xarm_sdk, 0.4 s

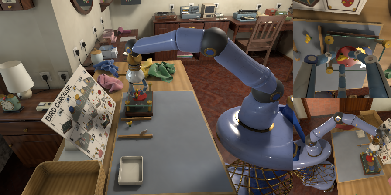R 613 -168 127, 2 -9 -100, -46 -88 7, 38, tips 0 -27 146, 23 13 147, -23 13 147. Base. Camera 557 602 648, 0 -81 -58, -100 2 -3
arm.set_servo_cartesian([612.8, -167.9, 126.9, 176.2, -3.3, -27.5])
arm.set_gripper_position(226)
arm.move_thumb(0.0, -27.2, 146.2)
arm.move_index(23.2, 13.3, 146.6)
arm.move_middle(-23.1, 13.4, 146.9)
base.move(0.0, 0.0, 0.0)

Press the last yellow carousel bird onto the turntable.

arm.set_servo_cartesian([613.4, -167.4, 184.3, 176.3, -3.5, -27.5])
arm.move_thumb(0.0, -27.3, 146.2)
arm.move_index(23.1, 13.1, 146.6)
arm.move_middle(-23.0, 13.2, 146.9)
base.move(0.0, 0.2, 0.0)
